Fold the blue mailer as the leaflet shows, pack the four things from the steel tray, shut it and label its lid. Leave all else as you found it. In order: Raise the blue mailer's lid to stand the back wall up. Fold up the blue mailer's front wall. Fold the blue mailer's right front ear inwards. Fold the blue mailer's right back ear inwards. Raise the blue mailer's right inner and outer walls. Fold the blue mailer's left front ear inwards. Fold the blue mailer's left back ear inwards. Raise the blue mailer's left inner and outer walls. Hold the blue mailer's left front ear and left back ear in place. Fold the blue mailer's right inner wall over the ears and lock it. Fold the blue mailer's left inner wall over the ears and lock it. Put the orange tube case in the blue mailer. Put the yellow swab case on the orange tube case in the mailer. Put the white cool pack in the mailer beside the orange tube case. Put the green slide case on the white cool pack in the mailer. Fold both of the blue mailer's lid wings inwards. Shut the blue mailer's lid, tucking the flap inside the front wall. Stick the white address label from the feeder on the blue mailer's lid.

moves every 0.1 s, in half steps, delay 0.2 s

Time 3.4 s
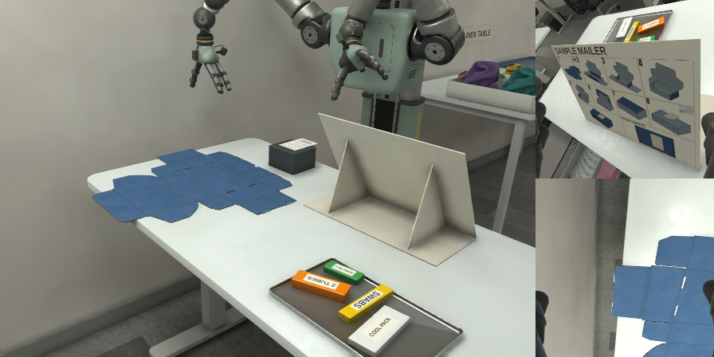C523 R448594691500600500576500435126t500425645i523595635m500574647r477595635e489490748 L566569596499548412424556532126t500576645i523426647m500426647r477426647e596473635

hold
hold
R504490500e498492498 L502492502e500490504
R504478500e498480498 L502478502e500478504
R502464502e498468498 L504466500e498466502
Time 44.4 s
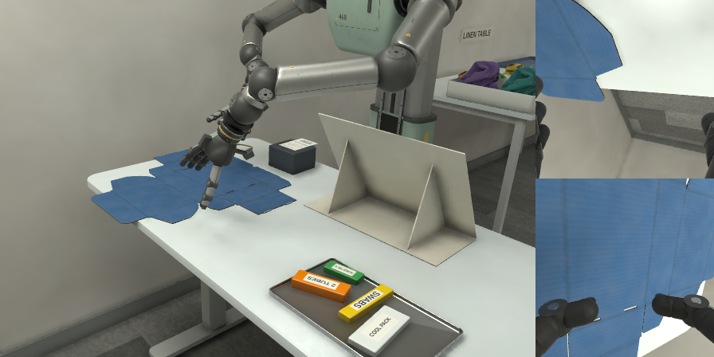C523 R474621630464580452451441436040t500471629i523601630m500528630r477601630e491546742 L461619528448584511535533412126t500575645i523426647m500426647r477426647e573547522

R502490494494498504500 L498498462514466505500
R502492496496498504500 L498496468510472505500
R502494498 L499496484504486504500
R502496500498500502500
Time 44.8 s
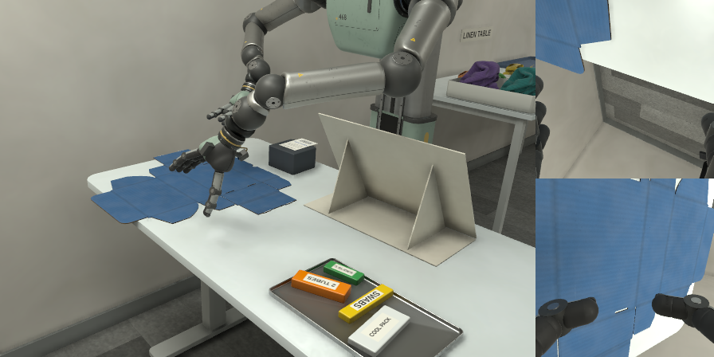C523 R474619629463578449454437438040t500471629i523601630m500528630r477601630e492546743 L460618519442581506555544429126t500575645i523426647m500426647r477426647e576549522

L502498502
L502498502500500500500
hold
hold
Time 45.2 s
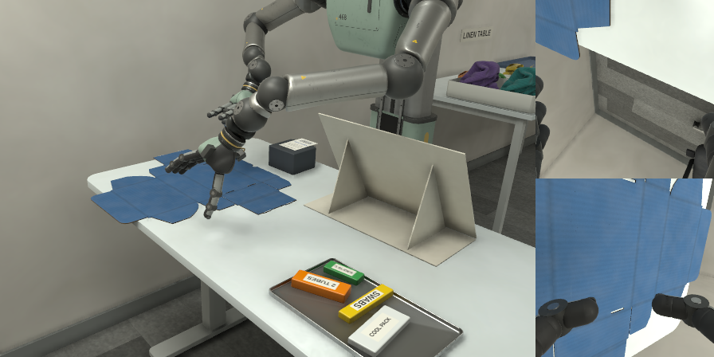C523 R474618629462577448455436438040t500471629i523601630m500528630r477601630e492545744 L460618517441580504559546434126t500575645i523426647m500426647r477426647e577550522

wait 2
L502498504
hold
L502498502
hold
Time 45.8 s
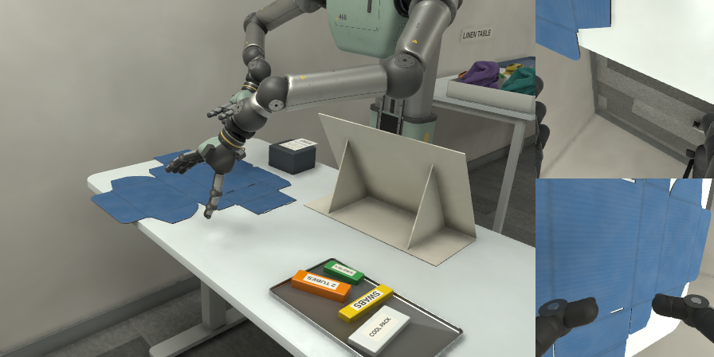C523 R474618629462577448455436438040t500471629i523601630m500528630r477601630e492546744 L460618517441581504559546434126t500575645i523426647m500426647r477426647e577550522

hold
B502500497
B509500485
R500500500 B520501467
B528501453
B533501445
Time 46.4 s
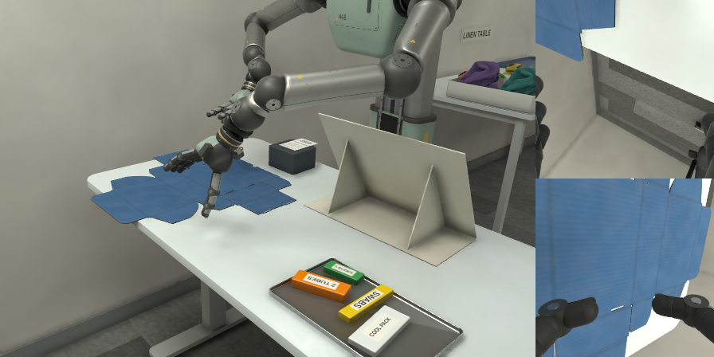C523 R473618630461576449454435439040t500471629i523601630m500528630r477601630e492546745 L456618519441580505557547433126t500575645i523426647m500426647r477426647e573550521

B532500448
B525500459
B513500477
hold
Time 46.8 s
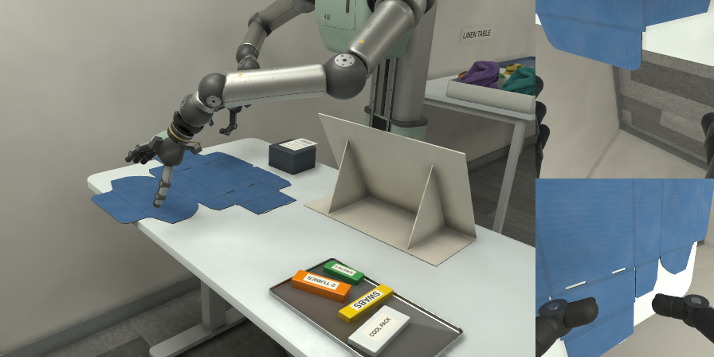C523 R459619642454577455445436447040t500471629i523601630m500528630r477601630e497546752 L425619535443581514547547425126t500575645i523426647m500426647r477426647e542550520

hold
hold
hold
hold
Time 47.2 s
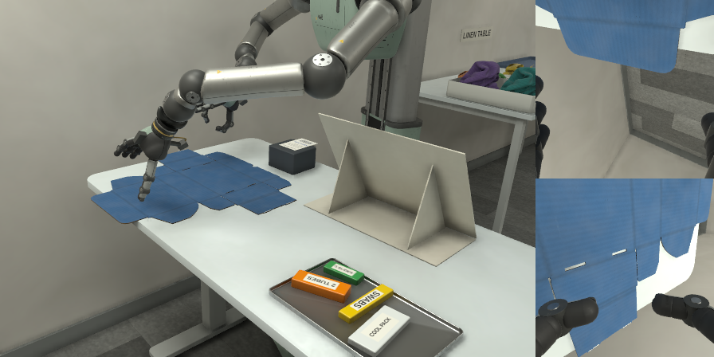C523 R457618646452576457443435449040t500471629i523601630m500528630r477601630e499545755 L419618541443580516543546423126t500575645i523426647m500426647r477426647e535550519

hold
hold
hold
hold
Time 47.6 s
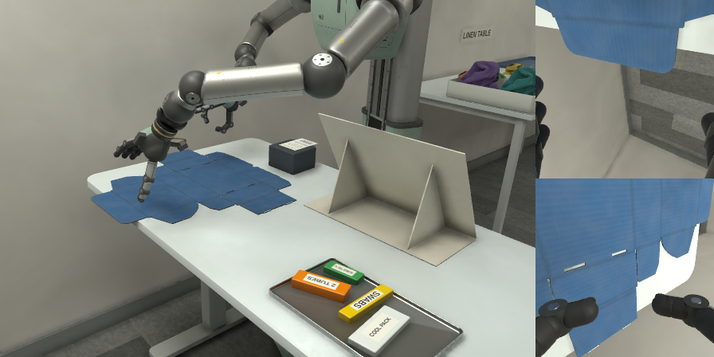C523 R456619646452577457443436449040t500471629i523601630m500528630r477601630e498546755 L419619540443581516544546423126t500575645i523426647m500426647r477426647e534550520

hold
R500504500 L500504500
R500516500e498520498 L502516500e496516502
R504532500e498538498 L504532500e496536502
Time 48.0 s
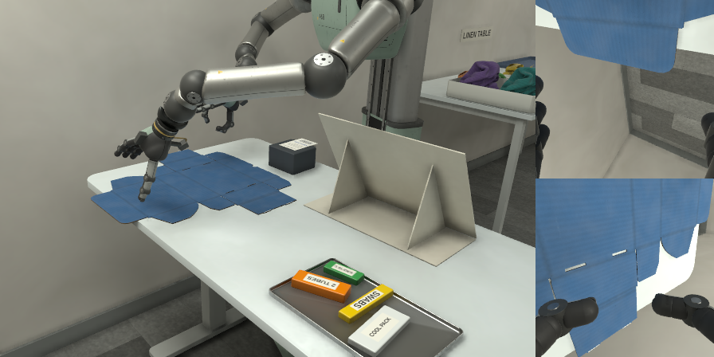C523 R457618646452577457443436449040t500471629i523601630m500528630r477601630e499546755 L419618540443581516543546423126t500575645i523426647m500426647r477426647e535550520

R504544500e500548498 L502544500e496546504
R502548500e500546498 L500546502e496544506
R502546500e500544496 L502546502e496542504
R502536500e498540498 L504536500e496538502
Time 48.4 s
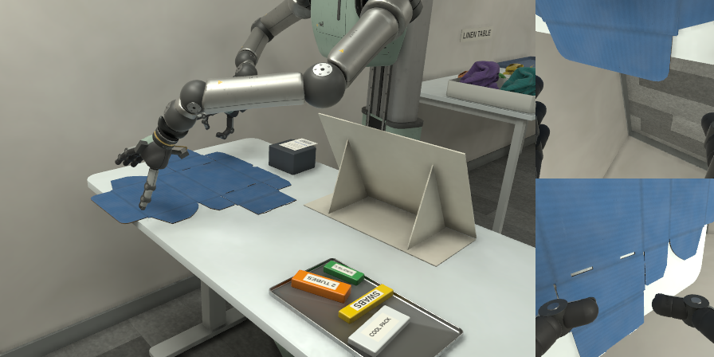C523 R457625646452577457443436449040t500471629i523601630m500528630r477601630e499552755 L419625540443581516544546423126t500575645i523426647m500426647r477426647e534557520

R502520500e496530500 L504520500e498530498
hold
R502498500 L502496500
hold
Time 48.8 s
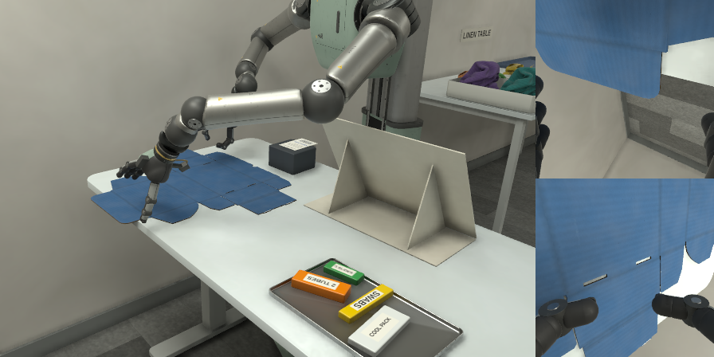C523 R457633646452577457443436449040t500471629i523601630m500528630r477601630e499560755 L419633540443581516543546423126t500575645i523426647m500426647r477426647e535565520

L502500500
hold
Li500498499r500498499
Li500490495r500490496
